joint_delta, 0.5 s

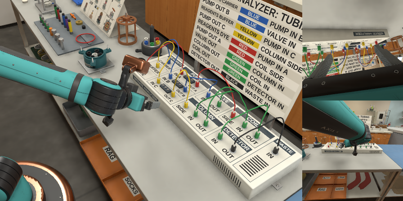R joints 44 -13 123 59 57 -93, 548 -253 143, 76 27 -60, -33 94 0, 109. Camera 105 -848 769, 48 59 -65, 78 -63 0

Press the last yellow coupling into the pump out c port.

R522465478373546598500
